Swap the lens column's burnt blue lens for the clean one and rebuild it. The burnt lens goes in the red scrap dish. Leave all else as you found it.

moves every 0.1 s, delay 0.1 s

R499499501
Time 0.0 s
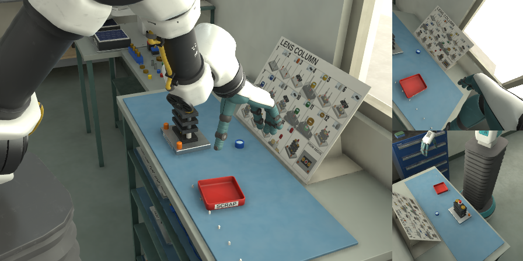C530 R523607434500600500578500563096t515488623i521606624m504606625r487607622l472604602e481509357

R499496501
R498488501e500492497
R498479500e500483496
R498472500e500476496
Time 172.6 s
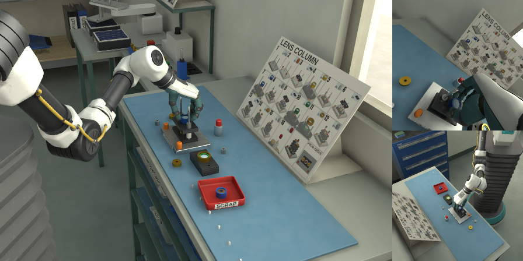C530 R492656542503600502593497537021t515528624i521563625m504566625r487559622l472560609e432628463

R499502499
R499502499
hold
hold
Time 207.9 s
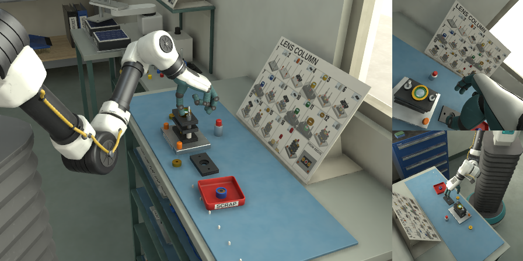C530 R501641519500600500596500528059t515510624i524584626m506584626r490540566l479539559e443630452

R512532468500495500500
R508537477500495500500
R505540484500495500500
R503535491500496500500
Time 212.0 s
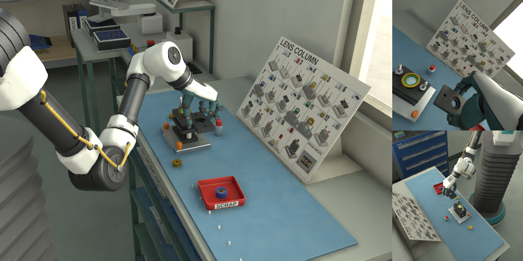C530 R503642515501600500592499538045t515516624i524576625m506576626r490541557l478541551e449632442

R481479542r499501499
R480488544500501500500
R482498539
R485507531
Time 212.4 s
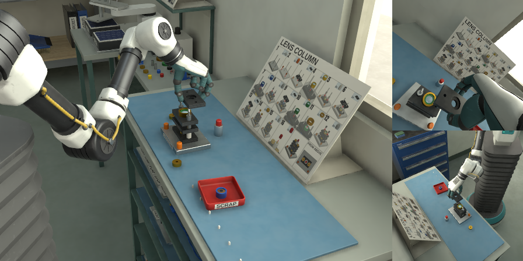C530 R497633532500600500593500538045t515516624i524576625m506576626r490542556l478542551e440626463

R490512519
R495512508
R498508501
hold
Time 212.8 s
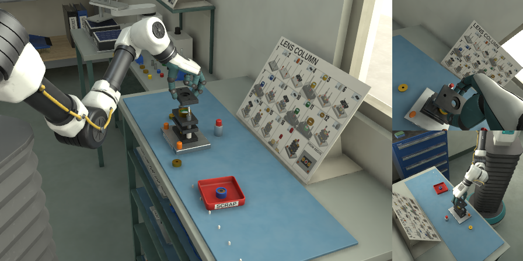C530 R493638541500600499593500537045t515516624i524576625m506576626r490543556l478542551e435623468

hold
hold
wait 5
R499499498
R499500498
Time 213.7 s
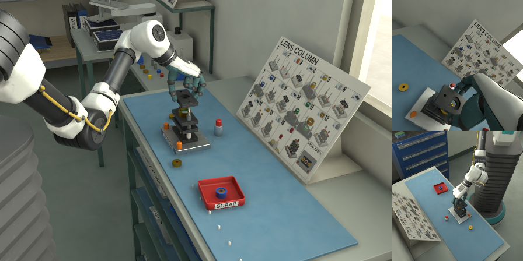C530 R493639541500600500593500538045t515516624i524576625m506576626r490543556l478542551e435624468

R499501498
R499502499
R499502499
R499502499
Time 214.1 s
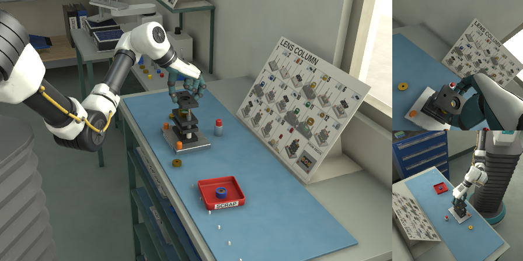C530 R493640540500600500593500537045t515516624i524576625m506576626r490543556l478542551e435624467

R499501499
hold
hold
hold
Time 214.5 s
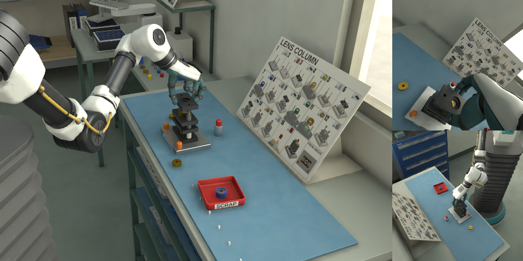C530 R493641541500600500593500538045t515516624i524576625m506576626r490543556l478542551e434625466

R499510500
R499520500
R499518499
R499506499
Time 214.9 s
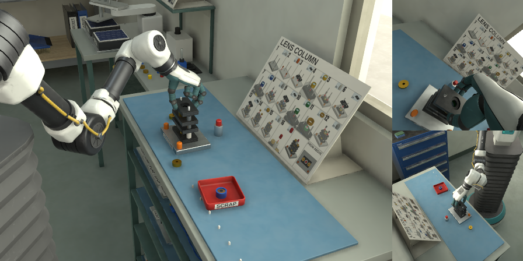C530 R493647541500600500593500538045t515516624i524576625m506576626r490543556l478542551e434626465

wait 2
Rt501511499i500495500m500495499
Rt499500500i500499500m500499500
Rt500498500i500502500m500502500
Rt500496500i500504500m500504500
Rt500493500i500509500m500510500r500499502l500499501
Rt500493500r501497503l501498505
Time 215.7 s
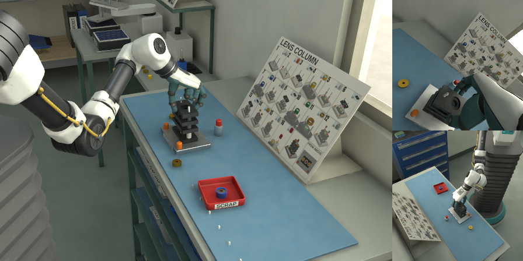C530 R493648541500600500593500537050t515513625i524578625m506578626r490543556l478542551e434626465

Rt500497500m500505500r500498506l500499504
Ri500501500r500499504l501498504
Rl501499504
Rt500501500r500500502l501499504
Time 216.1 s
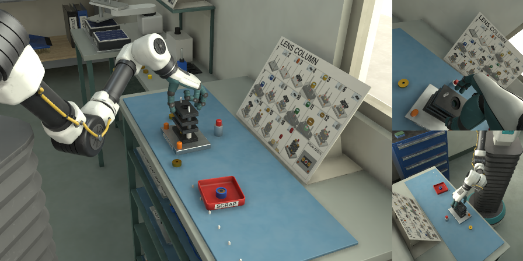C530 R493648541500600500593500537063t515508625i524585626m506586626r490540561l478540555e434626465

Rr500500502
Rr500500502
Rr500500502l500500501
R498497500r500500502
R498491500r500500502
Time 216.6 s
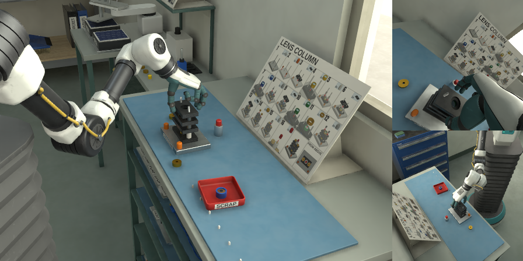C530 R493648541500600500593500538062t515508625i524585626m506586626r490540564l479539559e434626465

R498484501500498500500t500505500i500494500m500494500
R496481507500493500500t500511500i500488500m500488500
R493483515500487500500t500511500i500488500m500487500
R490488524500482500500t500510500i500495500m500494500
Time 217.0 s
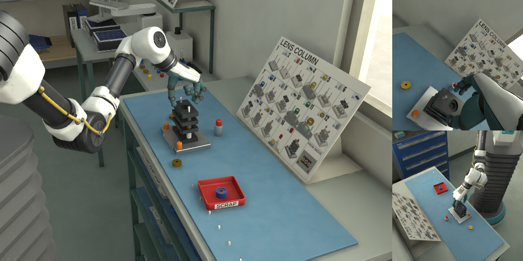C530 R492643543500600500590500543047t515515625i524577626m506577626r490540566l479539559e434625466

R489493530500480500500t500503500i500496500m500496500
R488499532500480500500t500503500
R488502531501480500500t500503499i499496499m500496499
R488506530501479500500t500500499i500499500m500499500
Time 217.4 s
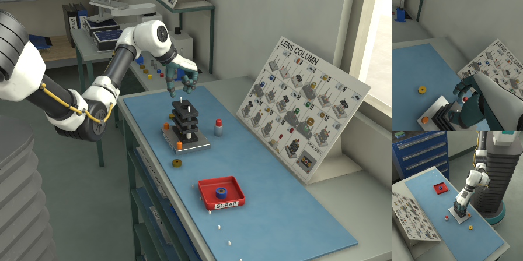C530 R488641555500600499575500566035t515521625i524571626m506572626r490540566l479539559e434621472

R488509530501479500500t500501500
R489514528501479500500m500501500
R490518526501479500500
R491522521501480500500
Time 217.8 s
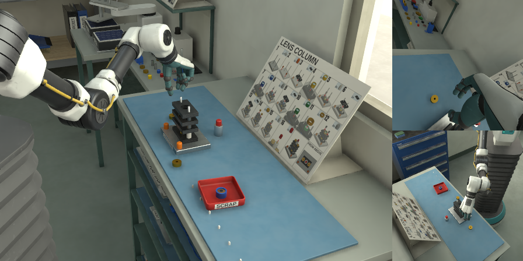C530 R484646567500600500553500585033t515523624i524571626m506571626r490540566l479539559e435616477

R493525517501480500500
R494529512501479500500
R496531507501480499500
R498527503501484499500
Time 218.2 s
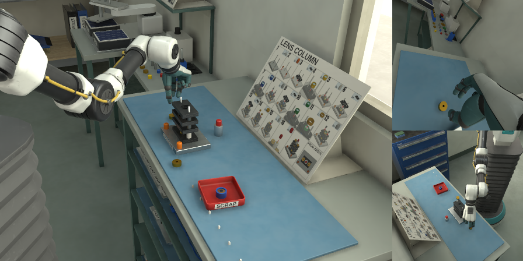C530 R482657573500600500527500596033t515523624i524571626m506571625r490540566l479539559e438612480

R499520500500489500500
R499510499
R499503499
hold
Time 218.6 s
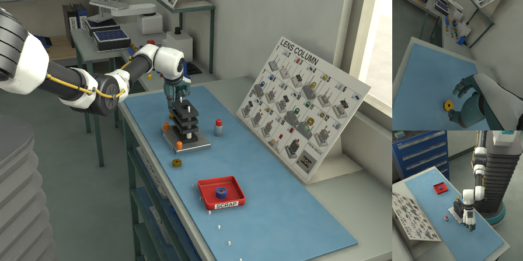C530 R482665574500600500514500599033t515523624i524571626m506571625r490540566l479539559e440609481

hold
hold
R499503498
R499508497
R499513497
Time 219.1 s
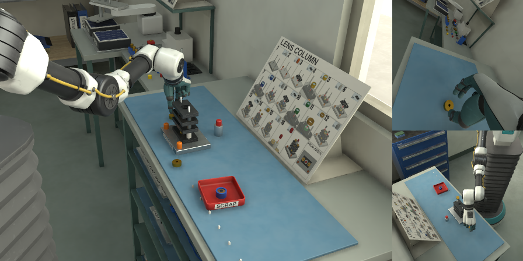C530 R482665574500600500515500599033t515523624i524571626m506571625r490540566l479539559e440609481

R499514498t500505500i500494500m500495500
R498512499
R498508499t500505500i500494500m500495500
R498503500t500505500i500494500m500495500
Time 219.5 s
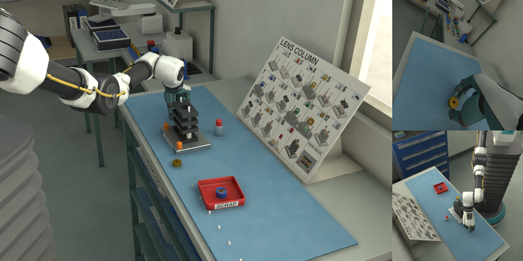C530 R482671573500600500515500599026t515526624i524567626m506568625r490540566l479539559e441609481

Rt500502500i500499500m500495500
Rt500499500m500495500
Rt500504499i499496499m500499499
Rt500509498i499493498m500498498r500500499l500501499
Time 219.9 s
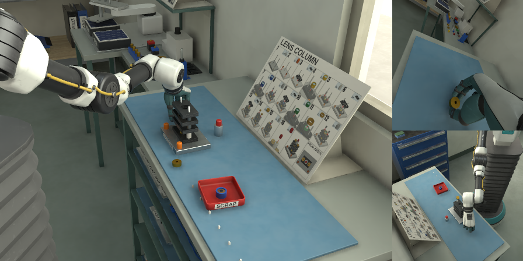C530 R482672574500600500515500599022t515527625i524565626m506564626r490540566l479539559e441608482

Rt500511497m500497498r500500497l501500497
hold
R499496499i499495499r500500497l501501497
R499491499t501509498r500500497l501500497
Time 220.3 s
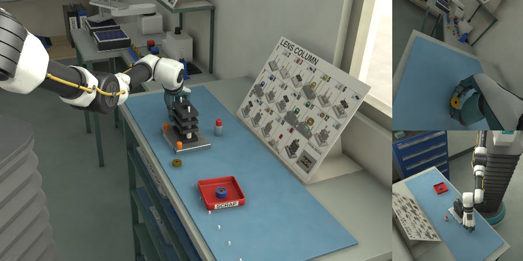C530 R482673574500600500515500599020t515528624i524563626m506564625r490540564l479539557e441608482

R499484499501496500500l500500498
R499477498501490500500i499494498r500500497l500500498
R499473497500485500500t502510498m500496499r500501497l500500498
R499471497500482500500l500501498
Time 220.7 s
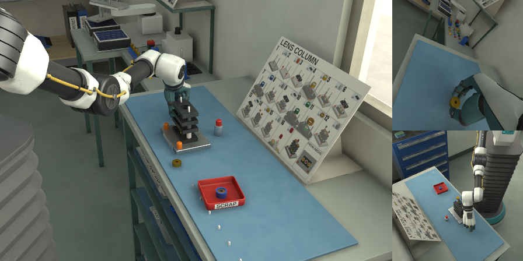C530 R482668573500600501509499600020t515528624i524563626m506564625r490540560l479539554e441609481

R500470496500480500500t502511497i499493498m499495498r500501498l500501498
R501470495500480500500t501512497r500501498
R501471493500480500500l500501499
R501472491500481500500t501512497r500501499l500501499
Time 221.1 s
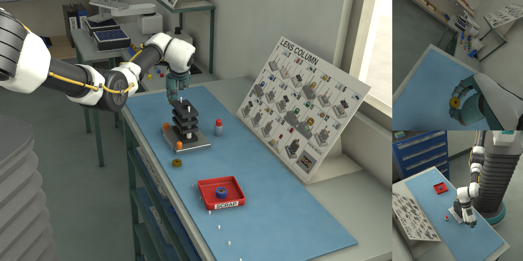C530 R482657572500600501483499598019t515529624i524563626m506563625r490541557l478540552e446606481

R502471489500480500500r499501499
R502473487500480501500
R503475485500480501500
R504477482499481500500
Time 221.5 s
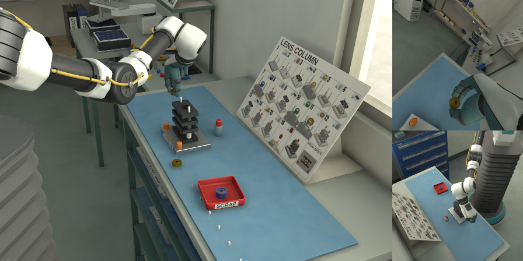C530 R483648569501600501460500592019t515529624i525563626m506563625r490542556l478541551e452601482

R505479480500481500500
R505481478500480500500
R505484476500480501500
R506487475499481500500
